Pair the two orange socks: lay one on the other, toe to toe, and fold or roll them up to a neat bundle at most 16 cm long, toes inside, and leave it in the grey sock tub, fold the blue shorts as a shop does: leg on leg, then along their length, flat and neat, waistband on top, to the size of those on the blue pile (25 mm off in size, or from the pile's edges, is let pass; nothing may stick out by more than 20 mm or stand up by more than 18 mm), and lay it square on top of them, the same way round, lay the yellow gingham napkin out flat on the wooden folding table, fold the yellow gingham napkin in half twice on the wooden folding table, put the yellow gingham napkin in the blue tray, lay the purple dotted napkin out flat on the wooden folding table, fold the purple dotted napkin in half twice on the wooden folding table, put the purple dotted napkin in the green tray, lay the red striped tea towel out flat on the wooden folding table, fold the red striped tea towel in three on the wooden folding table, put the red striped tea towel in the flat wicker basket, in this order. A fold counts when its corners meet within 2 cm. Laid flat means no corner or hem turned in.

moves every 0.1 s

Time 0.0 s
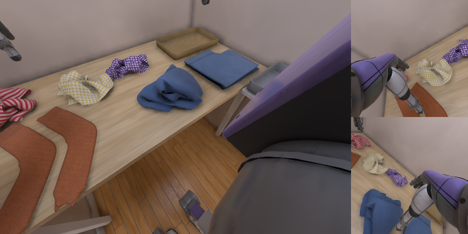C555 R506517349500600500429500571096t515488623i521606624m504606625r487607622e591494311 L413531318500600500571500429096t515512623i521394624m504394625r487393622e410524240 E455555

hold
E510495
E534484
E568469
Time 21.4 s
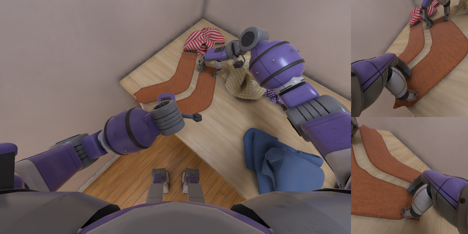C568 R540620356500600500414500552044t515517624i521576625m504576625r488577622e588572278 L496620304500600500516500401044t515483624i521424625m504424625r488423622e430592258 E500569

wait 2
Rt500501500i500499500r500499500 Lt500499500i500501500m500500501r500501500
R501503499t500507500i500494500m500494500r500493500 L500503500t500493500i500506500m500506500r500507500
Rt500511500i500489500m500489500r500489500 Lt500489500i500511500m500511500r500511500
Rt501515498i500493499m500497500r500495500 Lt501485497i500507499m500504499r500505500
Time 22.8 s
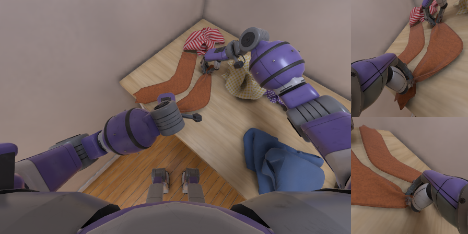C568 R540620356500600500414499552000t517545619i522559624m504560624r488559622e588572277 L496620304500600500516500401000t517453619i522441624m505442624r488442622e430592258 E500569

Ri498480492 Lt502478488i498520492m500509497r500503500
Rt502524487m500489496r500498500 Lt503477487i498521491m500509496r500503500
Rt502525486i498478491r500498500 Lt503476487m500510496r500503500
Rm500489495r500498500 Li502522491
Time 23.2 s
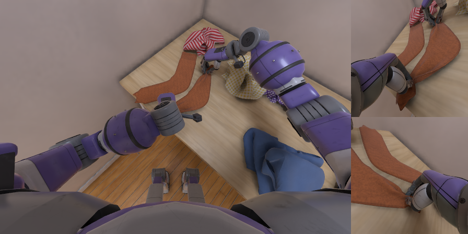C568 R540620356499600501414499552000t517545620i522559625m504559625r488556622e588572277 L496620304500600500516500401000t515453619i516441624m504443624r488445622e430592258 E500569

Rt503526486
Ri498478490m501488495r500498500 Lt505475486i504523491m501510496r500501500
Ri498477490 Lr500501500
Rt503527485 Lt504474485i503524490m501510495r500502500
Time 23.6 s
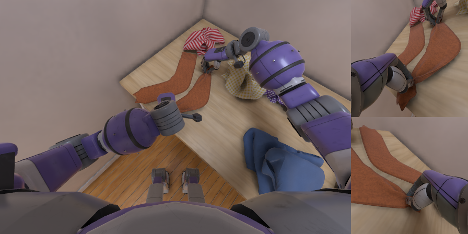C568 R540620356500600500414499552000t515546620i516560625m503557624r488553622e589572277 L496620304500600500516500401000t517453620i519441625m504444624r488446622e430592258 E500569

Lm500510495
R501502500i504475489m501489495r500499500 L500502500i501524489
R501498500 L500499500r500501500
R500494500t504527484 L500494500t504473484m501510495
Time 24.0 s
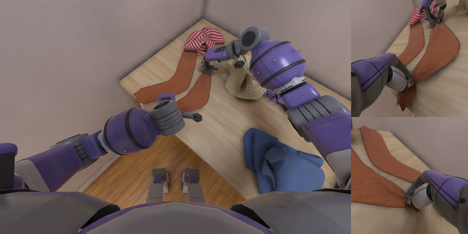C568 R540619355500600500414500552000t518547620i521560626m503555624r488553622e589572277 L496619303500600500516500401000t517453620i519441625m503446624r488448622e430592258 E500569

R499488499i499474489r500499500 L501488501
R498484500 L500484502i500525489r500501500
R497485502 L498485504t503478486m501503499e500496509
R494488505t502527484i498474488m502491496 L495489506m501502500r500501500
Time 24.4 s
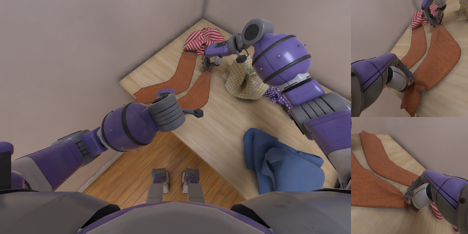C568 R539613356500600500414500552000t518547621i522560626m503555624r488552622e589570278 L495613305500600500516500401000t518448619i522444625m505454620r488449622e431591260 E500569

R490492509r500499500 L490493510t502477486i498523489
R487497512m501490496 L487497512m500502500r500501500
R485499514 L485499513i498524489m500502499
R484500515i499473488 L483500514t502476485r500501500
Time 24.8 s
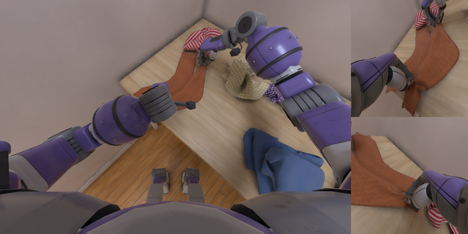C568 R533612361500600500414500552000t518547621i521560626m504554624r488551622e584569283 L490612310500600500516500401000t518448620i520444625m505455621r488450622e427589262 E500569

R484500515t502528484 L483500515m500502499
R484500515 L484500515
R484500515m501490495r500499500 L484500515
R484500515500500500500t502529483i499472487 L485500515m500502499r500501500
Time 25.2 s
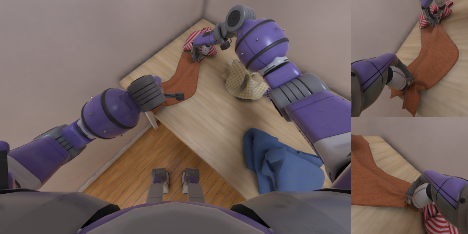C568 R526612368500600500414500552000t518547621i521560627m503554625r488550622e576567289 L482612316500600500516500401000t517448620i520443626m505455621r488451622e421587262 E500569

R485501515 L484500515e486491503
R485500514 L484500514
R486501513 L485502513
R488504512 L487504512
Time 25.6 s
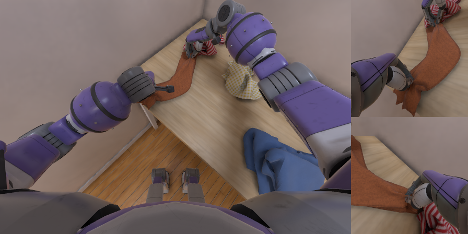C568 R520612373500600500414500552000t518547621i521561627m503554625r488550622e568564294 L476612322500600499516500401000t517448620i520443626m505455621r488451622e416583263 E500569

R491506511 L489506509
R493508509 L491508506
R494508508 L492509505
R495509506 L493509504
